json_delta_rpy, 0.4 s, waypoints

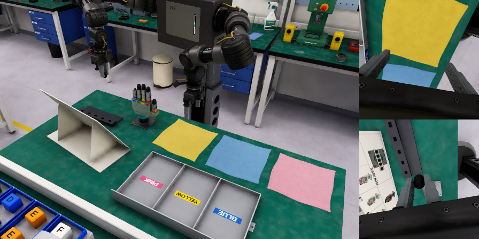R 459 -263 259, 0 -1 -100, -98 -18 0, 21. L 351 236 182, 0 0 -100, -98 -18 0, 110. Base. Camera 1250 853 924, -64 -49 -59, -62 79 1

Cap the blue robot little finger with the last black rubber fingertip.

{"right": {"position": {"x": -45.0, "y": 125.5, "z": 0.9}, "rotation": {"roll": 0.1, "pitch": 0.1, "yaw": 0.1}, "grip": 0.13}, "left": {"position": {"x": 0.1, "y": 0.6, "z": -0.1}}}
